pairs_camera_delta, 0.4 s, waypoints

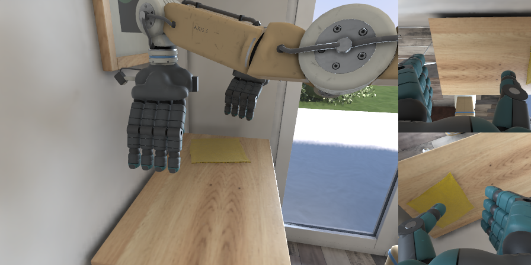R 170 -83 883, -21 96 20, -48 7 -88, 83, tips 0 -56 181, 43 53 184, 14 53 184, -14 53 184, -43 53 184. L -74 20 554, 1 93 37, 20 -37 91, 156, tips 0 97 180, 43 -93 183, 14 -93 183, -14 -93 183, -43 -93 183. Camera 1423, 0 -93 -38

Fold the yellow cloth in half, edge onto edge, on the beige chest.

R: position x=-39 y=+28 z=+36 rotation rx=+3.2 ry=-7.6 rz=-2.1 grip=-13 thumb thumb_x=+0 thumb_y=+6 thumb_z=+0 index index_x=+0 index_y=-7 index_z=+0 middle middle_x=+0 middle_y=-7 middle_z=+0 ring ring_x=+0 ring_y=-7 ring_z=+0 little little_x=+0 little_y=-7 little_z=+0 | L: position x=+0 y=+0 z=+0
